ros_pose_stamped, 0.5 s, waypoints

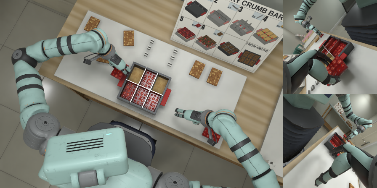R 336 -216 87, 0 1 -100, 1 100 1, 81, tips 13 -9 104, 18 87 105, 3 87 105. L 412 130 86, -1 2 -100, 11 99 2, 45, tips 13 -11 104, 17 -68 105, 3 -69 105. Base. Camera 181 -77 1112, 16 7 -98, 41 -91 0
right_pose: {position: {x: 0.3363, y: -0.2160, z: 0.0868}, orientation: {x: -0.004, y: -1.000, z: -0.005, w: 0.001}}
right_gripper: {position: 0.0806}
right_thumb: {thumb_x: 0.0128, thumb_y: -0.0085, thumb_z: 0.1038}
right_index: {index_x: 0.0182, index_y: 0.0866, index_z: 0.1051}
right_middle: {middle_x: 0.0034, middle_y: 0.0869, middle_z: 0.1051}
left_pose: {position: {x: 0.4115, y: 0.1299, z: 0.0859}, orientation: {x: -0.054, y: -0.998, z: -0.008, w: 0.005}}
left_gripper: {position: 0.0452}
left_thumb: {thumb_x: 0.0128, thumb_y: -0.0107, thumb_z: 0.1043}
left_index: {index_x: 0.0174, index_y: -0.0684, index_z: 0.1052}
left_middle: {middle_x: 0.0029, middle_y: -0.0686, middle_z: 0.1051}
base: {forward: 0.0000, left: 0.0000, turn_left: 0.000}

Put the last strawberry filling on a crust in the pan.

right_pose: {position: {x: 0.3278, y: -0.3456, z: 0.0569}, orientation: {x: -0.015, y: -1.000, z: 0.001, w: 0.000}}
right_thumb: {thumb_x: 0.0128, thumb_y: -0.0087, thumb_z: 0.1044}
right_index: {index_x: 0.0181, index_y: 0.0863, index_z: 0.1054}
right_middle: {middle_x: 0.0034, middle_y: 0.0871, middle_z: 0.1051}
left_pose: {position: {x: 0.4296, y: 0.0563, z: 0.0829}, orientation: {x: -0.001, y: -1.000, z: -0.003, w: 0.002}}
left_gripper: {position: 0.0306}
left_thumb: {thumb_x: 0.0139, thumb_y: -0.0247, thumb_z: 0.1026}
left_index: {index_x: 0.0179, index_y: -0.0601, index_z: 0.1045}
left_middle: {middle_x: 0.0036, middle_y: -0.0631, middle_z: 0.1042}
base: {forward: 0.0000, left: 0.0001, turn_left: 0.000}
